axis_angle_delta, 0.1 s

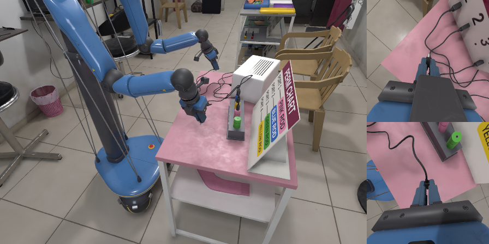R 583 -185 924, 19 34 -92, 97 -22 12, 11. L 506 385 871, 34 26 -91, 61 -79 0, 11. Base. Camera 784 -852 1478, -30 71 -64, 94 35 -5

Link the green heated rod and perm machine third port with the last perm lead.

right position: 1.6 1.1 0.4; rotation: 0.94 -0.22 -0.26 7.8; gripper: 0.0
left position: 1.2 -0.6 0.0; rotation: 0.00 0.00 -1.00 8.0; gripper: 0.0
base: 0.0 0.0 0.0
